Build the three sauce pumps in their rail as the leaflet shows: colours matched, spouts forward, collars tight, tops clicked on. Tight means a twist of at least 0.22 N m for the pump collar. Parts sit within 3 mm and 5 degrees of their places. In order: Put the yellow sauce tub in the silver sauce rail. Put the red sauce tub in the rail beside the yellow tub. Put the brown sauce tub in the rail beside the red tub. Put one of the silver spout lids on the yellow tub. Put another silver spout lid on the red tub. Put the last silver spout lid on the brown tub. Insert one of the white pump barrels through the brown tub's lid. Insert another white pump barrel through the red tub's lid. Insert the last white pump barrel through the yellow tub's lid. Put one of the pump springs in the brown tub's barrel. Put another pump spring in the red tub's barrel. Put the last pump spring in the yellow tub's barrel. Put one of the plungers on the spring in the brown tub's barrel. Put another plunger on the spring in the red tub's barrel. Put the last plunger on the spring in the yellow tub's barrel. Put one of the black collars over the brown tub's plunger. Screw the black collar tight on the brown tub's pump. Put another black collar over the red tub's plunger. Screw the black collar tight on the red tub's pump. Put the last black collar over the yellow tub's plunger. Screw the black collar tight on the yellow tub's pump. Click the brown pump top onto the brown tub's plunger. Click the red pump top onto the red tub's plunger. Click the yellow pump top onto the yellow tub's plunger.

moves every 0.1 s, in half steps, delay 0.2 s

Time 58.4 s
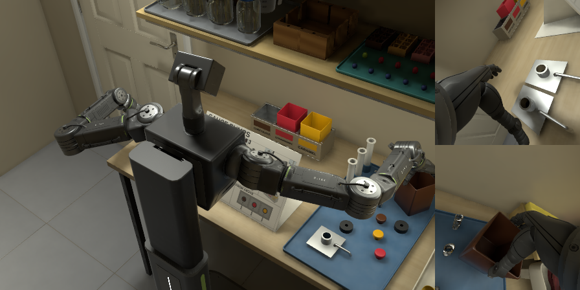C541 R654808553500600500594500533081t513484600i518593602m504590605r489589602l476593582e583756488 L406814654501600501407501462081t512531588i518389590m503390591r489389588l474395569e353765580

Rt500517504i499492503m500496501r500497501
Rt500524504i499488503m500493501r500496501
Rt500520504m500492501r500494501
Rt499520503i500487503m500489501r500493502l500499501
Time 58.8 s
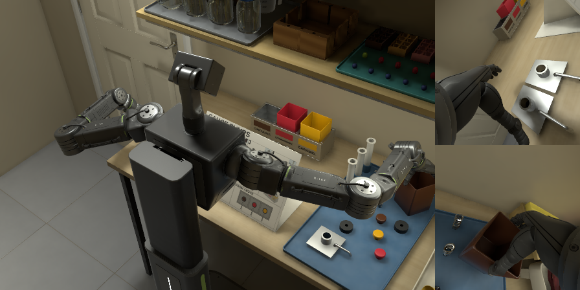C541 R654808553500600500594500533081t513487601i518592602m504590605r489590602l476586586e583756488 L406814653501600501407501462081t512531588i518389590m503390591r489389588l474395569e353765580

Rt498519503i500488504
Rr501493502
Rr501494502
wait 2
R499482498t497519503
